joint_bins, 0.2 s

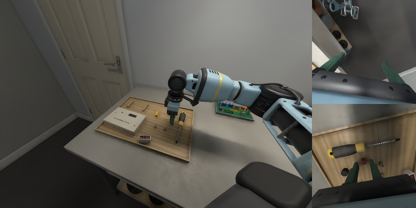R joints 118 51 -84 100 90 -94 2, 527 -279 46, 0 1 -100, -73 69 1, 32. L joints 140 74 -76 124 114 -113 55, 362 353 209, 0 0 -100, 0 100 0, 110. Torso joints 356. Base. Head -25 36. Camera 211 -37 422, 73 -34 -59, -42 -91 0

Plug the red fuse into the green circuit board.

123 128 127 129 124 133 129 55 128 128 128 128 128 128 128 255 128 128 128 128 128 128
